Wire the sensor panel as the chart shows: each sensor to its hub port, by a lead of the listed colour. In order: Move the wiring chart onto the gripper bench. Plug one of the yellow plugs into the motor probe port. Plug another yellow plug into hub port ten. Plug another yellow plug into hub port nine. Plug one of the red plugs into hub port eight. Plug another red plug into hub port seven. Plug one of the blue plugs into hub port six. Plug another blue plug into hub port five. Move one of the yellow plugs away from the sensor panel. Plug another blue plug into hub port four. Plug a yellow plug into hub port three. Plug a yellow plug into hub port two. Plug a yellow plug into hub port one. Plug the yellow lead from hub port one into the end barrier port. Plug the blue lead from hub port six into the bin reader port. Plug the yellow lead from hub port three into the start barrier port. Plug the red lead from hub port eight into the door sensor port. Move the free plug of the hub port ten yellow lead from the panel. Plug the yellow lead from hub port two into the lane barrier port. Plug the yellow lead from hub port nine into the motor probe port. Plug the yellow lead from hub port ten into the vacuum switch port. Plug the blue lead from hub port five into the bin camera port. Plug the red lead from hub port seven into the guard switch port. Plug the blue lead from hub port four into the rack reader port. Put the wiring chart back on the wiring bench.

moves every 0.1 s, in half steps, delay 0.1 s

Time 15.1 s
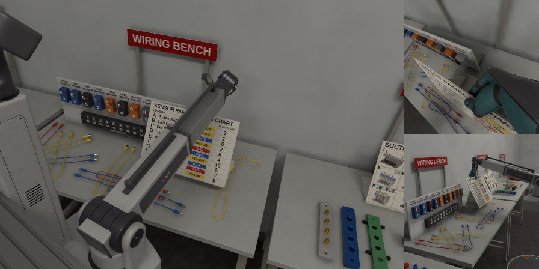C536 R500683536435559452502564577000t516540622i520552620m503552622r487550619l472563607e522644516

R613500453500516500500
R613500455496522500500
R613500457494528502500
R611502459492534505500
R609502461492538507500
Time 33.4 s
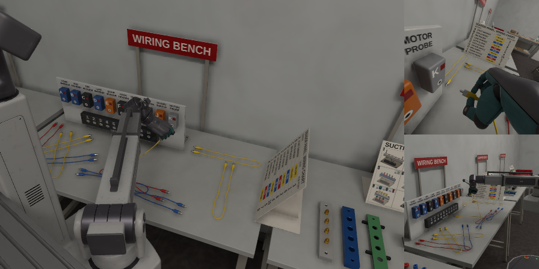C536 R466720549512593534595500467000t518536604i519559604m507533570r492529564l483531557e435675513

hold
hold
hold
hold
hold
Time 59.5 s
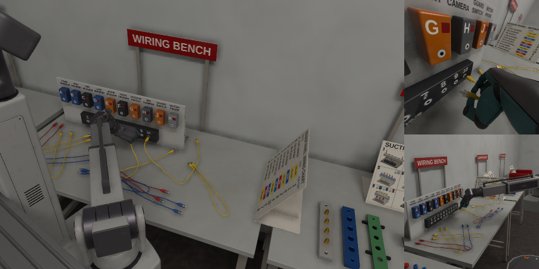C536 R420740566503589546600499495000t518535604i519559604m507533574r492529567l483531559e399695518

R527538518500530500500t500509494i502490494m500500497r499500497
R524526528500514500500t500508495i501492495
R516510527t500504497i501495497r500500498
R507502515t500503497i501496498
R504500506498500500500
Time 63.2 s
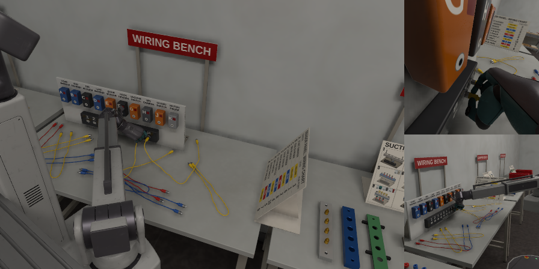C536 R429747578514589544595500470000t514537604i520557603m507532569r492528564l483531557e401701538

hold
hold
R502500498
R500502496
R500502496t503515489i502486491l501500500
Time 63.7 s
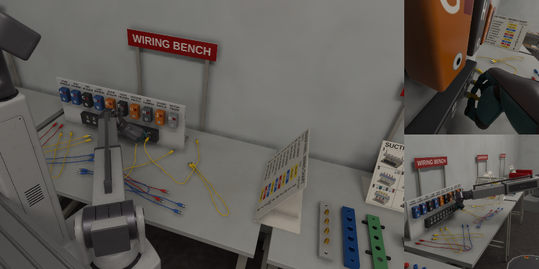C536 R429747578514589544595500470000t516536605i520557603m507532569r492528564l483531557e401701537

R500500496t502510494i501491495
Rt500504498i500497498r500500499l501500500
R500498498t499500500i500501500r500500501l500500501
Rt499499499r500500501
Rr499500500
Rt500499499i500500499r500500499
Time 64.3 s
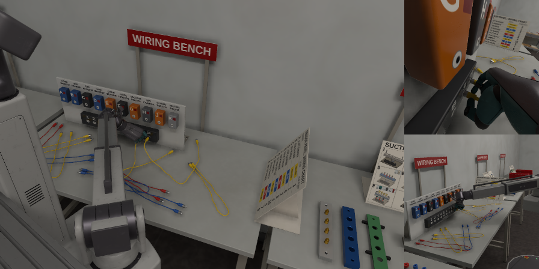C536 R428747577514589543595500470000t516535606i519559603m507532569r492528565l483531557e401701537

Rt500497500i500502500
Rt500493499i499507501m500501505r500500503l500500503
Rt501492499i498510502m500502509l500500504
Rt501495499i498507501m500502509r499502509l500501509
Rt501499500i499503501m500503509l500500505
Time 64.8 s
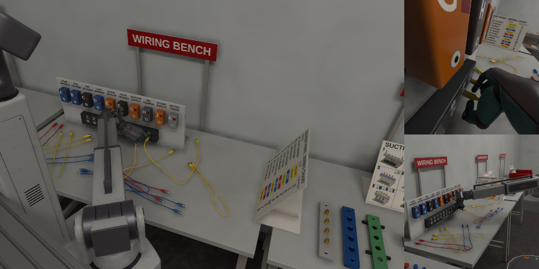C536 R428747577514589543595500470006t516528604i519565604m507533574r492528567l482531559e401701537

Rm499502508r500501504l500501508
Rm499501506r500501503
Rm499501505r500501503
Rr500501503
Rm500501502l500501502
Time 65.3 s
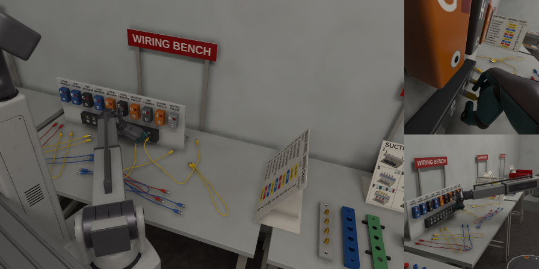C536 R428747577514589543595500470010t517527604i518569605m506536586r492531576l482532569e401701537

R502498498t500502500i500498500r500500501
R500488496t500501499
R499476492t501506497i501493497m500499498r500500498l501500499
R503470486502500504500t500502500i500498500m500501500r499500500l501500501
R510472477505502510500t501503499i501496498m500500499r500500499l501500500
R522480468505502516500t500498501i500501501m500501501r500500501l500500501
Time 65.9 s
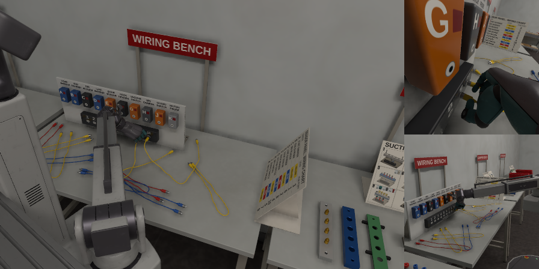C536 R428743575513589544595501470003t518531603i518564604m506536586r492531577l482532569e401697534

R529490462506502522500t500499501
R529498460508502523500
R525500464508502521500
R520500474505502516500
R513500485503502510500
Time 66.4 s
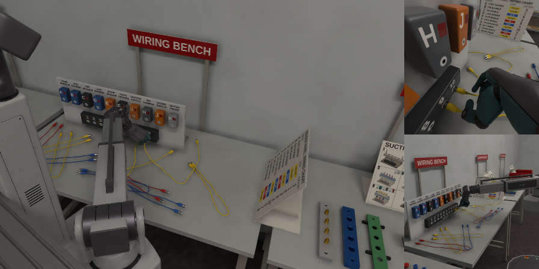C536 R433741566498587550593520469005t518530604i518565605m506536586r492531578l482532570e413691522

R508500493
hold
hold
R502500500
R502502502
R505510510
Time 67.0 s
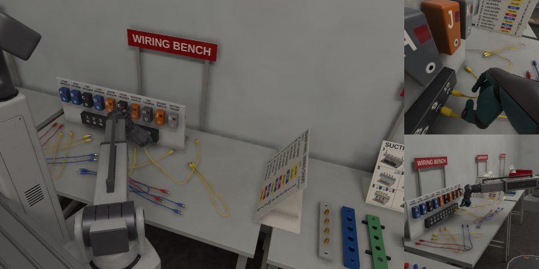C536 R435741564495586551592524468005t518530604i518565605m506536586r492531578l482532570e416690520

R506520520
R506526522
R508528519
R509524513
R509518507
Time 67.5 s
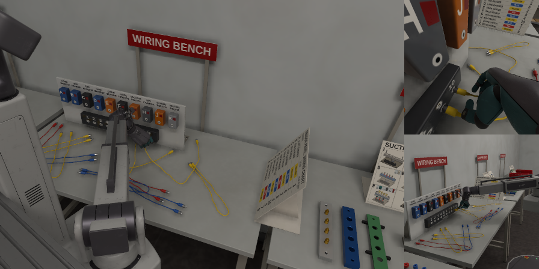C536 R435746568495586550592524468005t518530604i518565605m506536586r492531578l482532570e416695524

R506510502
hold
R502500500
Rt500504500i500497500
Rt500505500i500495500
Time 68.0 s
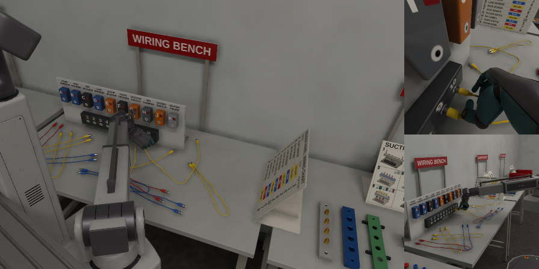C536 R436749569495586551592524468005t518530604i518565605m506536586r492531578l482532570e417697525

Ri500495499
Rt500503500i501495499
Ri501495499
Rt500502500i501495499
Rt500502500i501495499
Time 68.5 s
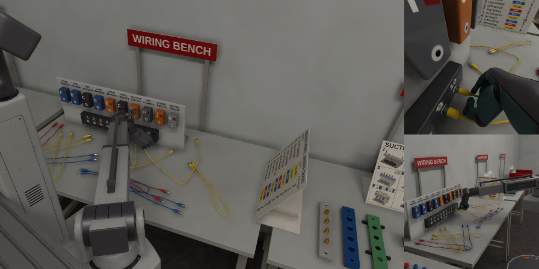C536 R436749569495586551592524468000t518536604i519558604m506536586r492531578l482532570e417697525

Rt500503500i500501500
Rt500501499i500499499
Rt501506496i501493495m500499498r500500498l501500499
Rt502512492i503486491m500498496r500499496l501499496
Rt502516489i504483488m500498496l502499496
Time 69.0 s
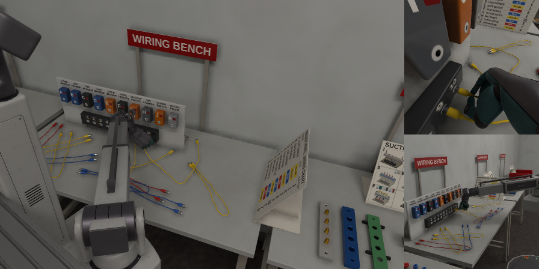C536 R436749569495586551592524468000t518538604i519556603m506536586r492531578l482532570e417697525

Rt502516489i504484488m500498496r500499496l502499496
Rm500498496r500499496l502500496
R502498502t502516489m500499496r500499496l501500496
R502498504m500499496r500499496l501499496
R502498506m500499496r500499496l501499496
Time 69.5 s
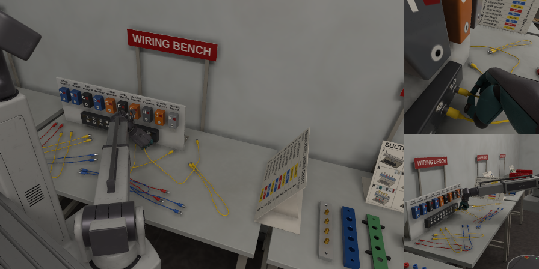C536 R436749569495586551592524468000t518539603i520554603m506533580r492530572l484531563e417697525

R503498510m500499496r500499496
R505498512m500499496r500499496l500500498
R505498512m501499496r500499496
R505500512
R505500514m500500497r500500497l500501499
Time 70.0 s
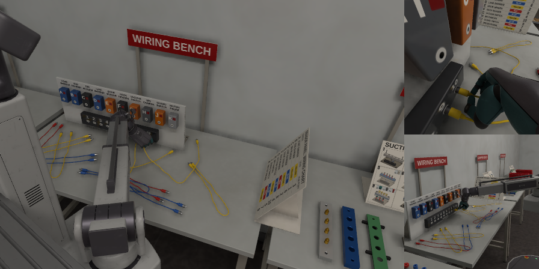C536 R436748570495586551592524468000t518539603i520554603m507532574r492528567l483530558e417697526

R505500514
hold
R505500512498498500500t503516490m500500498r500501498
hold
hold
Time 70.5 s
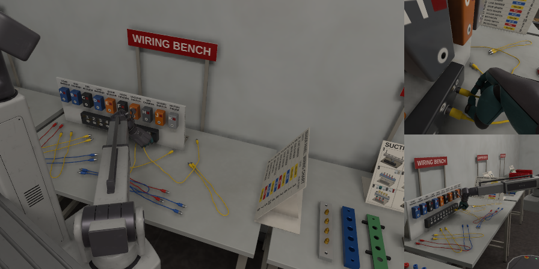C536 R436748570495586550592524468000t517539603i520554603m507532571r492528565l483531557e417697527

R503500508
R502502504
R502500504
R502500502r499500498
R504498504t502511493i502490492m500500503r499500502l500500502
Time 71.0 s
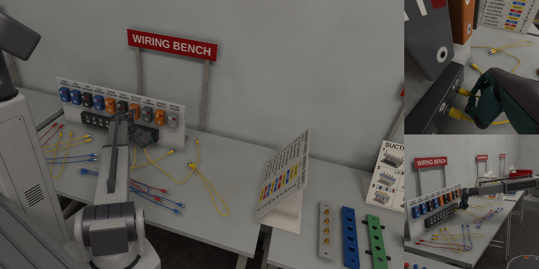C536 R436748570495586550592524468000t517539603i520554603m507532570r492529565l483531557e417697527

Rt501501499i500501499m500502510r499501507l500500509
R506500504t500494501i498509502m499504515r500500509l500501509
R506500502t500493501i498510502m499504513r500502510l500501511
R506498500t500492502i498509502m500501506
R504496496t501496501i499503501m500501503r500501503l500501505
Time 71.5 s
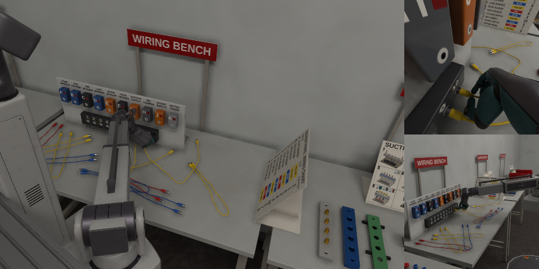C536 R437748570495586550592524468000t517535603i518561604m506535583r492529574l483531566e417697527

R502494494t501499500m500501502r500501501
R500490494i500499500
R497484490
R497478484t500498500i500501500
R494476478t500496500i500504500
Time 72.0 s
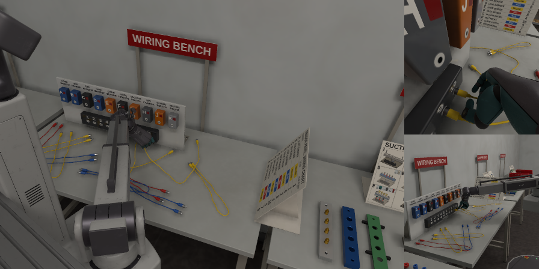C536 R436746569495586550592524469004t518531604i518564605m506536587r492531578l482532570e417695525

R488478473
R477476464
R465472459498496496500
R438482473495492488500
R411500493493488483500
